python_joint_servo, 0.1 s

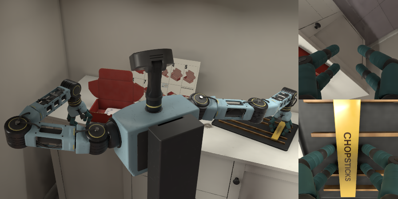R joints 107 120 -104 44 83 -85 -100, 22 -786 24, -1 0 -100, 90 44 0, 42, tips 18 -29 131, 19 29 131, -19 29 131, -19 -29 131. L joints 109 69 -95 129 101 -83 -30, 392 190 172, 14 -17 -98, 3 99 -17, 28, tips 19 22 131, 19 -22 131, -19 -23 131, -19 22 131. Torso joints 726. Base. Camera -848 548 1056, 74 -44 -51, -50 -87 1
right.servo_j([1.875, 2.089, -1.807, 0.776, 1.441, -1.490, -1.750])
right.gripper.move(0.042)
right.move_thumb(0.018, -0.029, 0.131)
right.move_index(0.019, 0.029, 0.131)
right.move_middle(-0.019, 0.029, 0.131)
right.move_ring(-0.019, -0.029, 0.131)
left.servo_j([1.905, 1.196, -1.665, 2.259, 1.763, -1.441, -0.518])
left.gripper.move(0.028)
left.move_thumb(0.019, 0.022, 0.131)
left.move_index(0.019, -0.022, 0.131)
left.move_middle(-0.019, -0.023, 0.131)
left.move_ring(-0.019, 0.022, 0.131)
torso.move(0.726)
base.move(0.000, 0.000, 0.000)

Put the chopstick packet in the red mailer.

right.servo_j([1.876, 2.088, -1.809, 0.773, 1.441, -1.489, -1.751])
right.gripper.move(0.033)
right.move_thumb(0.018, -0.024, 0.131)
right.move_index(0.019, 0.024, 0.131)
right.move_middle(-0.019, 0.024, 0.131)
right.move_ring(-0.019, -0.024, 0.131)
left.servo_j([1.905, 1.195, -1.665, 2.259, 1.763, -1.441, -0.517])
left.move_thumb(0.019, 0.023, 0.131)
left.move_middle(-0.019, -0.022, 0.130)
left.move_ring(-0.019, 0.021, 0.131)
